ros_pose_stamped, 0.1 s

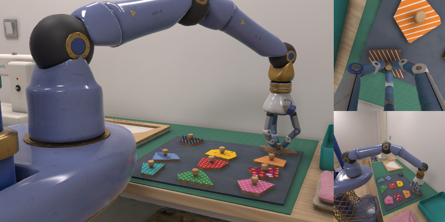R 607 -292 36, 0 -1 -100, 1 100 -1, 14, tips 0 -18 144, 13 6 143, -12 6 143. Base. Camera -458 -478 346, 87 45 -20, 46 -89 -1
pose: {position: {x: 0.6074, y: -0.2923, z: 0.0356}, orientation: {x: -0.007, y: -1.000, z: 0.003, w: 0.001}}
gripper: {position: 0.0144}
thumb: {thumb_x: 0.0000, thumb_y: -0.0178, thumb_z: 0.1441}
index: {index_x: 0.0125, index_y: 0.0065, index_z: 0.1432}
middle: {middle_x: -0.0120, middle_y: 0.0064, middle_z: 0.1426}
base: {forward: 0.0000, left: 0.0000, turn_left: 0.000}

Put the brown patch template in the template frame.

pose: {position: {x: 0.6075, y: -0.2933, z: 0.0311}, orientation: {x: -0.007, y: -1.000, z: 0.003, w: 0.001}}
gripper: {position: 0.0323}
thumb: {thumb_x: 0.0000, thumb_y: -0.0234, thumb_z: 0.1461}
index: {index_x: 0.0204, index_y: 0.0120, index_z: 0.1470}
middle: {middle_x: -0.0210, middle_y: 0.0119, middle_z: 0.1469}
base: {forward: 0.0002, left: 0.0000, turn_left: 0.000}
